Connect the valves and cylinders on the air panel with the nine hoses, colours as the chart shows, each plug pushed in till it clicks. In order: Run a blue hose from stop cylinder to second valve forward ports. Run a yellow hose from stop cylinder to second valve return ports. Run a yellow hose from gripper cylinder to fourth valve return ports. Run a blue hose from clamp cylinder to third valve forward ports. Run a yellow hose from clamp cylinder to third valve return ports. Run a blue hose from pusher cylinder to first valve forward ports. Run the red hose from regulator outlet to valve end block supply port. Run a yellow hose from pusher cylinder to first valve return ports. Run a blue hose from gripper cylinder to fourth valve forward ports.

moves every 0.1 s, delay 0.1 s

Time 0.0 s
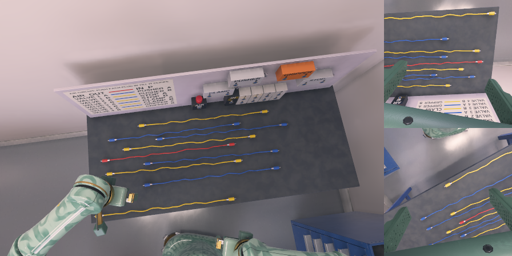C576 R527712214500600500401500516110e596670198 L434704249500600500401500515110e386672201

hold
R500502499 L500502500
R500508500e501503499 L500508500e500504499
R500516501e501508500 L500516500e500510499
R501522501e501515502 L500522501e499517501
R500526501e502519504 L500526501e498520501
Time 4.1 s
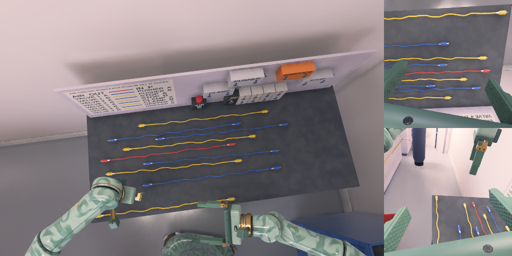C576 R499721231403523510501465594110e616700194 L435733249501600500401501515110e385693199

R543512569478543511500
R553524562478542507500
R561535552477542504500e512508489
R565542540477540501500e512510490
R568549528477537498500e510506490
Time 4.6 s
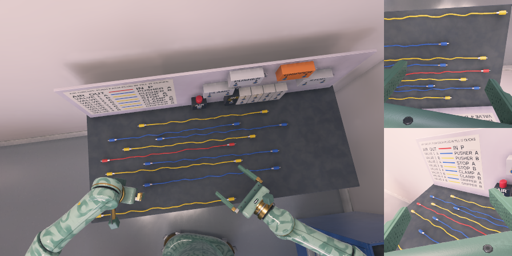C576 R527733264433527569573508568110e623704188 L435733249501600500401501515110e385694199

R566548515478533497500e509505490
R563548503479530495500e508506491
R558547494480527494500e506502492
R550541487481523494500e505501493
R543535483483519494500e505504494
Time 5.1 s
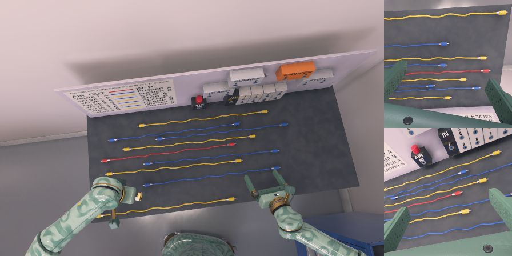C576 R561759267478559577597519513110e628708182 L435733249501600500401501515110e385694199

R536529482485515494500e503504496
R529524483487512495500
R521517485490509496500
R514510489493506497500
R508506494496503498500
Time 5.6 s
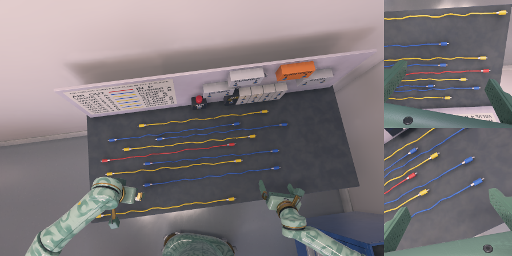C576 R577772258501577564598511486110e630709179 L435733249501600500401501515110e385694199

hold
R500500499
hold
hold
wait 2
B501499500
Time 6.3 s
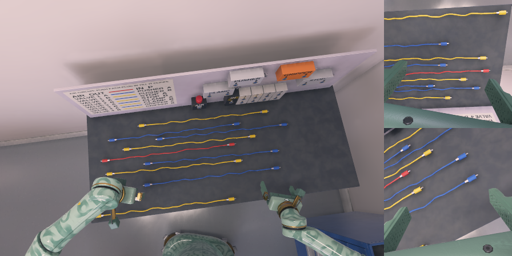C576 R578773257502579562598510484110e630709179 L435733249501600500401500515110e385694199

B503498502
B505496504
B507493505
B510490507
B513488509
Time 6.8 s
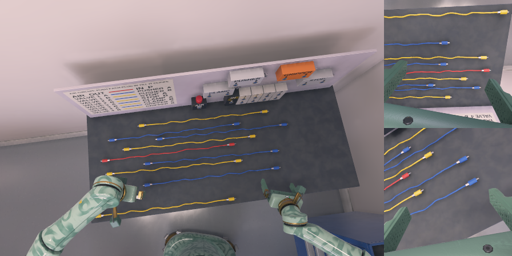C576 R579773260502579562598509485110e632709182 L436733251501600500401501513110e386694200

B515487510
B517485511
B518483513
B520481514
B522480515
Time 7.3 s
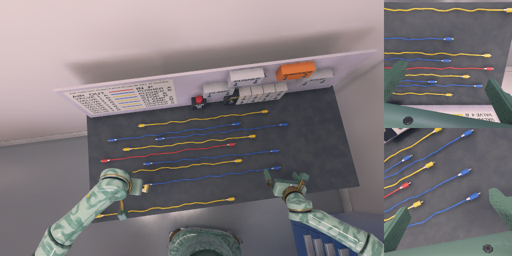C576 R583773271499579562599510490110e638709195 L440733256501600500400501509110e393694202

B524479516
B525478517
B526477518
B527476518
B526476518
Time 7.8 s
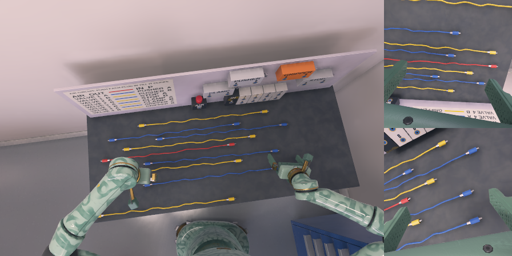C576 R588773288495579561599510496110e648709215 L446733263501600500400501502110e402694207

B527475518
B527476518
B526476518
B525477517
B525478517
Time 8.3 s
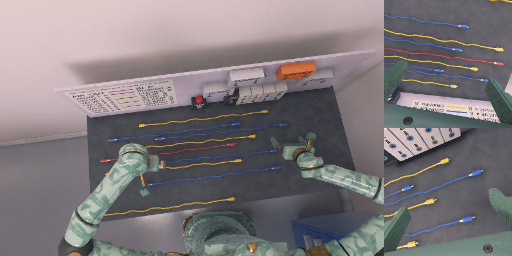C576 R592773308490579561599510504110e658709242 L453733273500600500400501495110e414694214

B524479516
B522480515
B520481514
B519483513
B517485512
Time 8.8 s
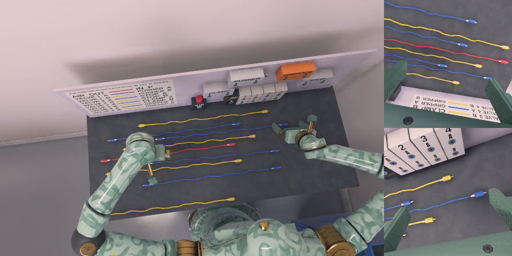C576 R594773322487579560599510509110e663709258 L457733280500600500401501490110e420694218

B515487510
B513489508
B510490507
B507493505
B505496503
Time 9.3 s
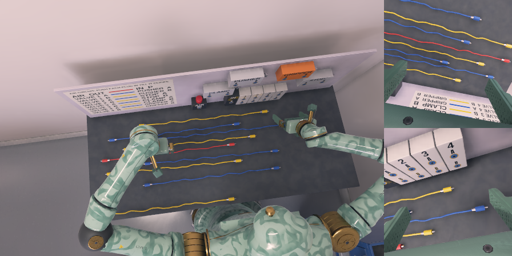C576 R595773332485579560599510512110e666709270 L459733284500600500401500486110e425694222

B503498502
hold
hold
R500500499500501500500 L500504500500501501500
R500501500500503500460 L500511503501503502460e497509505
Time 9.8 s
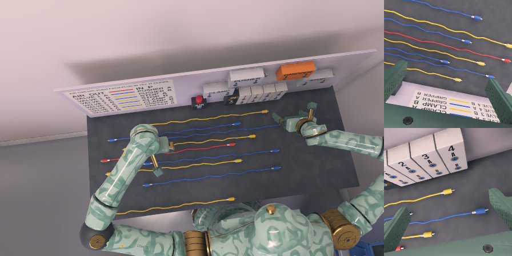C576 R595773333485579560599510512110e667709273 L459733285500600500401500486110e426694223

R501504500501506499460 L501526509502508504460e493521512
R501506500501509499460 L501540513503512505460e492527515
R500507500501512499460 L501548515504514506460
R501508499501513499460e485501513 L501551516504516507500
R501508499500513499500e488506513 L501552517505517507500
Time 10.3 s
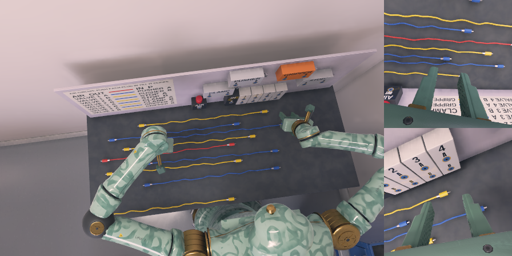C576 R595776333496578563600508496030e662708276 L460752291491599506401491505030e423704229

R501508500500512499500e486505513 L502552517506516507500
R502509499501513498500 L502553517506517506500
R501509499501514498500 L501551517505518506500
R501509499500514498500 L502549516504518506500
R502510499500514498500 L503547516503518505500
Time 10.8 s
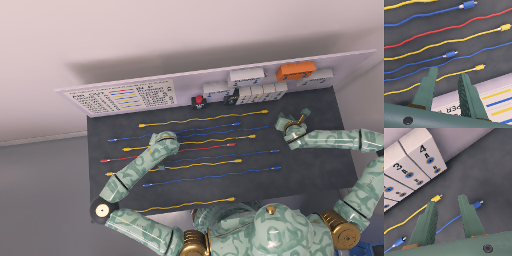C576 R596781333514577562596506472030e653709284 L460781301482597518409477534030e422717237

R501511499501515498500 L503543515500518506500
R501512499501516498500 L503537513498518507500
R501512498500516498500 L503529511496517507500
R501512498500515498500e479505510 L503522508493515508500
R501512498500514499500e483512509 L503513505490513509500
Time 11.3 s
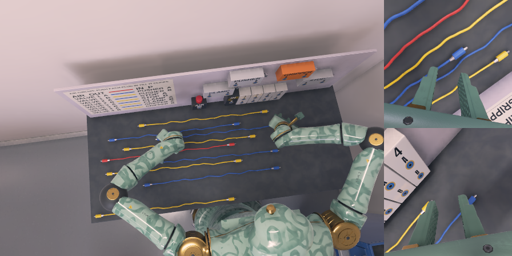C576 R596788333534576556584503445030e640709290 L462802308477595520428470563030e426727246

R501512498500514499500e483511508 L503506504489512510500
R501511498501513498500 L503501503489511511500
R500510498501512498500 L503499501489510512500
R500510498500512499500 L503498501489510511500
R501509498500513499500 L502497501489511511500
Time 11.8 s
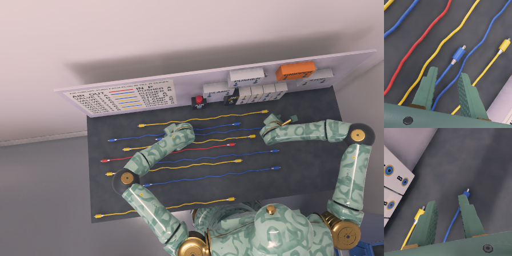C576 R597794332549574546567502426030e630713295 L463804310461592507450473582030e436727258

R500508498500513499500e486508504 L502497501489511511500
R500508497500513499500e489513504 L502497501489511511500
R500508497501513498500e487512504 L502497502489512511500
R500507497501514498500 L501497502489512510500e519497514
R500506498500514498500 L500498502489512509500
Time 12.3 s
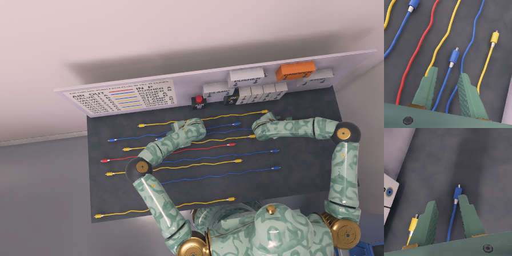C576 R597799331561573532547501411030e622718297 L464803311443582499475484595030e447726268

R500507497500513498500e488510502 L501500501489512509500
R500513497500512499500e491520503 L501506501490512509500
R500517498500511499500e491519502 L501511501492510508500
R500515499501507499500 L500511501496506505500
R500510499 L500509500499503502500
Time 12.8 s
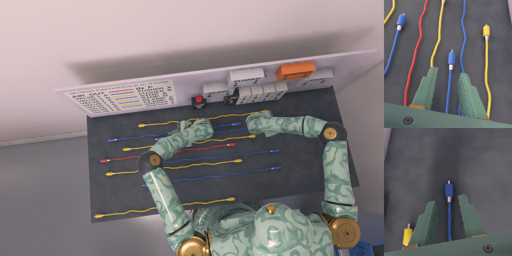C576 R597806330569571517524500403030e614726299 L465807312430571498497500600030e456729274

R500505499500500500500 L500504499500501501500
L501501499
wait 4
L500499499
hold
L500499499
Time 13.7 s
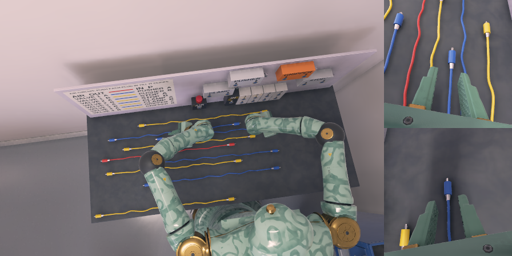C576 R597808330569571517524500403030e614728299 L465808312429571499498500600030e457730274

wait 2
R513510503500501500496 L486505499500501500493
R525519507e522520499 L473510498
R527523507e527526497 L471514497
R522523506 L476514498500501500500
R513518503 L485513498
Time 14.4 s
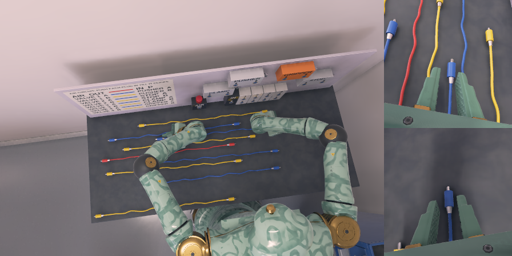C576 R605815332569571516523500403026e621735298 L456812312429571499498500600023e451733271

R505511501 L494510499
R501505500501500501500 L499505500
hold
L501500500
hold
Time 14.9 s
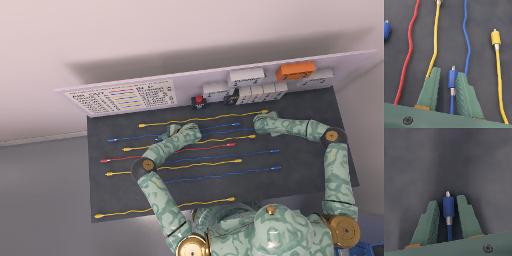C576 R609820333569571517523501403026e623739297 L452816311429571500499500600023e449736269

hold
L500502500
L500504500
R500500500500500500500 L500499500
L500499499
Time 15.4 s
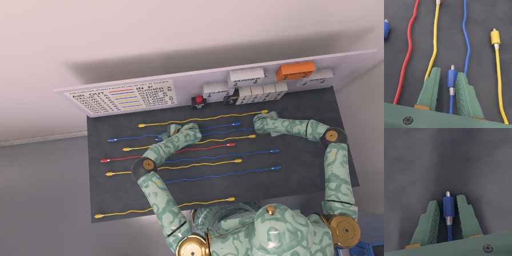C576 R609820333569571516523500403026e623739297 L452817312429570500499499600023e450737269

hold
hold
hold
hold
R500499500500500500490 L501500501500500500493
R500498500500500500474 L501499502500500500477
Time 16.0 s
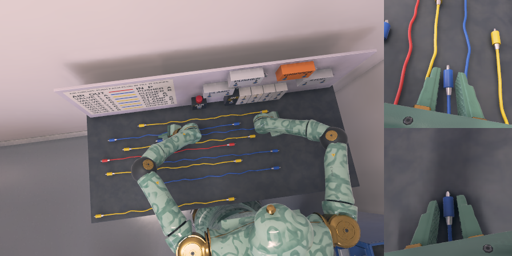C576 R609820333569571516523500403026e623739297 L452816311429571500499500600023e449736269

hold
R500497500
R500493499 L500494500
R499488499500499500500 L503487500
R498480501500496500500 L512476502500504500500
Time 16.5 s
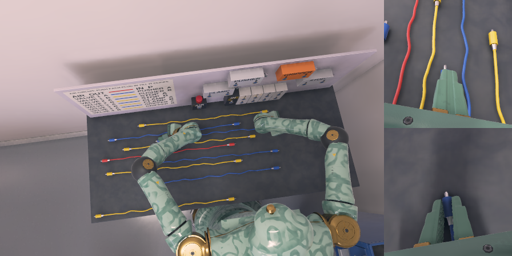C576 R608818333569571517523500403013e623738297 L452815312429571500499500600000e449736269

R498475502500492500500 L521467506501509499500
R500477504500487500500 L532464510502513498500
R500481506500483500500 L539466513503516498500
R501484507500481500500 L543470514503518499500
R502484507501481500500 L544473515503519499500
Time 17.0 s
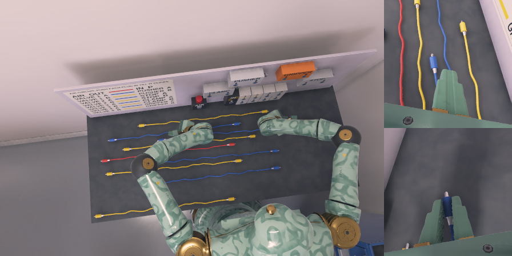C576 R608806335563571532545500411013e629730297 L468798317433572518522496598000e451725271

R503483507501481500500 L547478515503519498500
R503482507500481500500 L548484515502518497500
R504481509500481500500 L551488517503518497500
R505480509500481500500 L553493517503519498500
R505479509500481500500 L555498517503519497500
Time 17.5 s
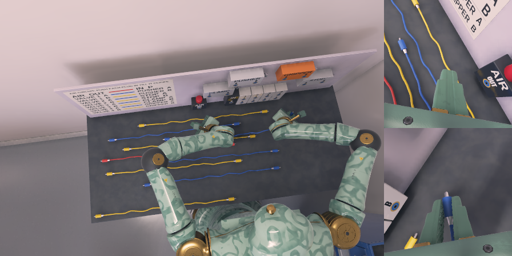C576 R609797340548571552574500432013e643726292 L495788325447573543554490584000e461721275

R506478509501481500500 L556500517503519497500
R506477509501480500500 L556501517503519497500
R506476508500480500500 L556501515503519497500
R507476506500481500500 L555500513503519497500
R507475505501481500500 L555500511503519497500
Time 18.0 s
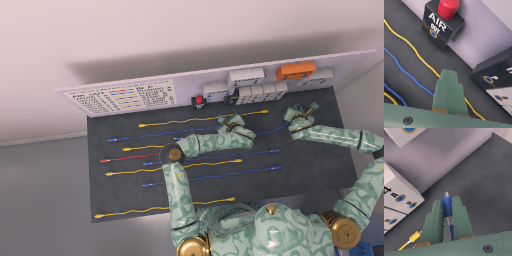C576 R613784345523571567594500467013e663723280 L528788335471572563581483556000e478728281

R507474505501481500500 L556500509503519496500
R507475505500481500500 L555500509504519496500
R506476506500481500500 L554501510504519497500
R505478509500481500500 L552502513503519497500
R504486515500484500500 L543506518502516497500
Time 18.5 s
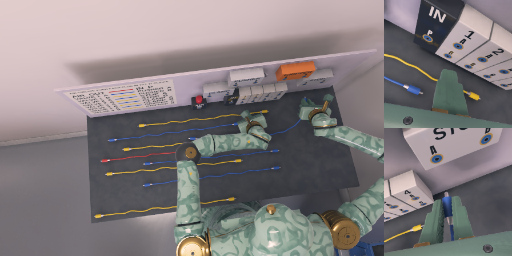C576 R616772348501571571600500499013e673722269 L556788340496570571593477527000e488733282

R501494519501489500500 L530509521502511497500
R499500516501494500500 L515508518501506498500
R499502510500498500500 L505505511
L500502505
R499500500
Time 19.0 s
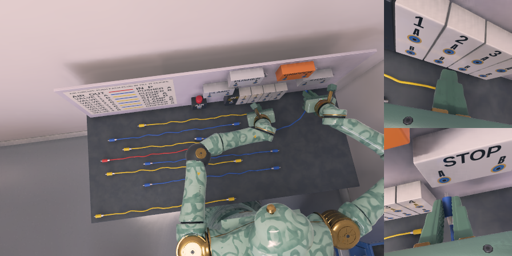C576 R617770355490571570599500513013e674722267 L567792348508569572596474514000e497738282

Re499497501
hold
R500499499
hold
L499499499
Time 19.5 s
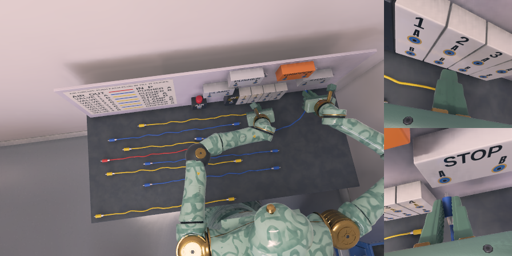C576 R617770355491570570599500513013e674721268 L567792348508569572596474514000e497739282

L495501497500498501500
L490502494500494501500
L483505490498489501500e499498500
L476507486497484502530
L472508483497481503500
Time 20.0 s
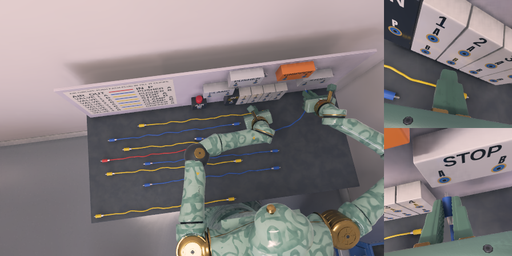C576 R617770355491570570599500513013e674721268 L561794345498570571594476526000e496738282

L471509483497481503500
L471508483497481504500
L471508482497481504500
L471509481497481503500
L470509482497480503500
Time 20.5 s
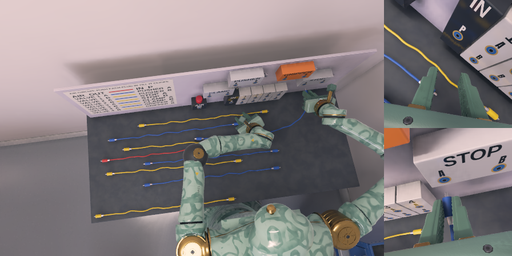C576 R617770355491571570599500513013e674721268 L545798336471573562580483558030e495739282

L471508482497480503500
L472507481496480504500e502495500
L472506482496481504500e502493501
L473504482497481503500
L473503482497480503500
